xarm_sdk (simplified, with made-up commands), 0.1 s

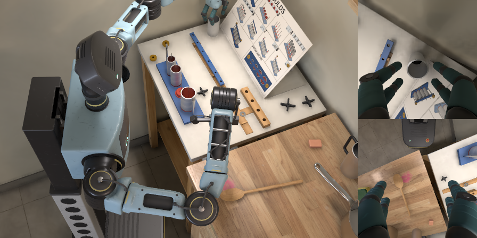R 411 -18 251, 0 0 -100, 0 100 0, 112, tips 19 -66 131, 19 66 131, -19 66 131, -19 -66 131. L 446 656 109, -1 5 -100, 63 78 4, 58, tips 19 37 131, 19 -37 131, -19 -37 131, -19 37 131. Base. Camera 271 -752 1550, 1 53 -85, 100 -1 0
right.set_servo_cartesian([411.0, -17.5, 251.4, -179.8, 0.0, -180.0])
right.set_gripper_position(850)
right.move_thumb(18.6, -65.8, 131.2)
right.move_index(18.6, 65.7, 131.2)
right.move_middle(-18.6, 65.7, 131.2)
right.move_ring(-18.6, -65.7, 131.2)
left.set_servo_cartesian([445.6, 656.3, 108.8, 177.9, -2.2, 141.2])
left.set_gripper_position(438)
left.move_thumb(18.8, 37.1, 130.9)
left.move_index(18.6, -36.7, 130.8)
left.move_middle(-18.6, -36.9, 130.7)
left.move_ring(-18.6, 36.8, 130.7)
base.move(0.0, 0.0, 0.0)

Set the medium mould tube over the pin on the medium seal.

right.set_servo_cartesian([411.1, -17.5, 251.3, -179.9, 0.0, -180.0])
left.set_servo_cartesian([446.7, 656.6, 99.1, 177.8, -2.2, 141.2])
left.set_gripper_position(377)
left.move_thumb(18.8, 32.1, 130.9)
left.move_index(18.6, -30.2, 130.8)
left.move_middle(-18.6, -30.4, 130.7)
left.move_ring(-18.6, 30.3, 130.7)
base.move(0.0, -0.1, 0.0)
